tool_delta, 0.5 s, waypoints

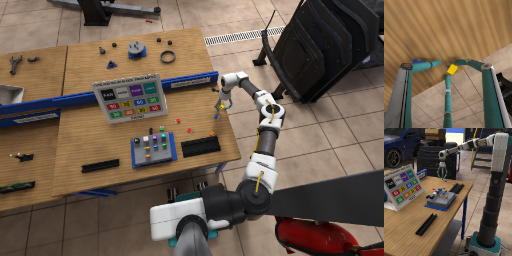R 207 1118 664, 0 100 0, 78 0 63, 45, tips 0 -29 199, 25 14 199, -25 15 199. Base. Camera 1133, 0 91 41, 100 0 0

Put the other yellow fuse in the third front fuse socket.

R500500508500500500462t500518497i480489495m520488495 B500500500
